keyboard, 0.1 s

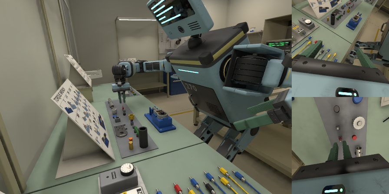R -177 304 955, 0 100 0, -94 0 -34, 16. L 253 173 352, -57 58 59, 72 0 69, 110. Base. Camera 368, -2 28 96, 100 6 0

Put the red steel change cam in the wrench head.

R> f1
